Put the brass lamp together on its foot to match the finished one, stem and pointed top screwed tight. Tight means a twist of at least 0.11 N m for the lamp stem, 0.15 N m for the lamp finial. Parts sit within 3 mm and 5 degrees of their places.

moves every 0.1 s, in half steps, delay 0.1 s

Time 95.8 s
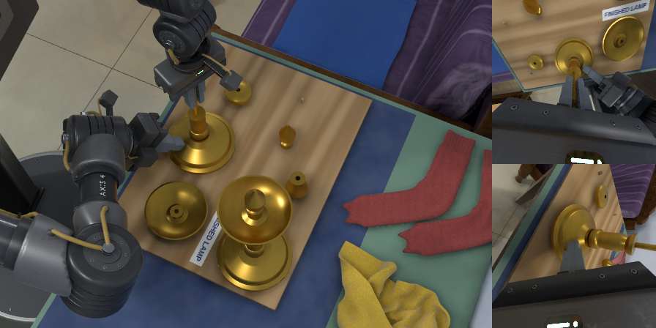C564 R467792410564569534562428532000e449727326 L476762413499600501418500442008e492682469

L502500501500588500500
L502500501500588500500
L500500500500588500500
L500500500500588500500
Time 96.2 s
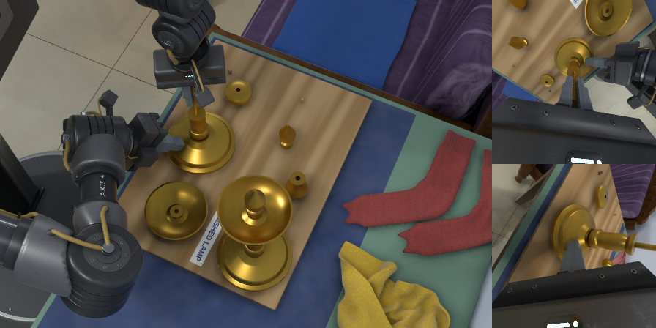C564 R467792410564569534562428532000e449727326 L476762414500600501400500506008e492681469

L502500501500588500500
L500500500500588500500
L501500498500588500500
L502500499500588500500
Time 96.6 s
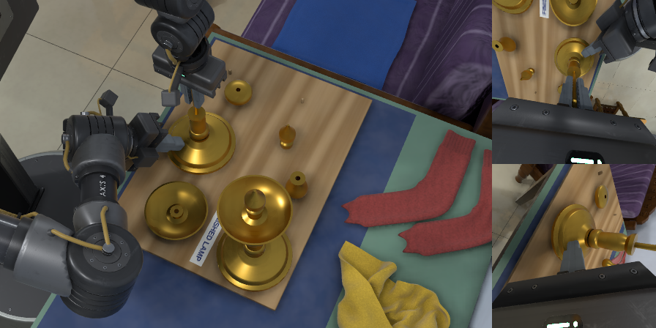C564 R467792410564569534562428532000e449727326 L476762414501600501421500561008e492680469

L502500501500588500500
L500500500500588500500
L500500500499588502500
L500500500499588502500
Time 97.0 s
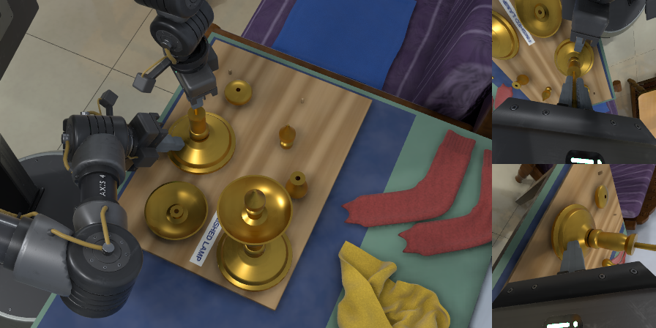C564 R467792410564569534562428532000e449727326 L476762414501600500469500595008e492680469

L500500500499578502500
L502500501499550502500
hold
hold
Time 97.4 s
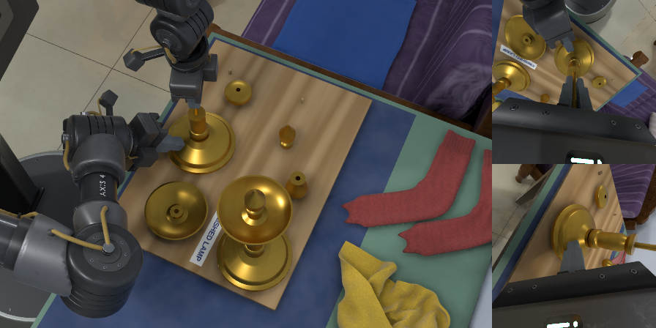C564 R467792410564569534562428532000e449727326 L476762414501600500511500599008e492679470

hold
L502500501500500500515
L502500501500500500507
hold
hold
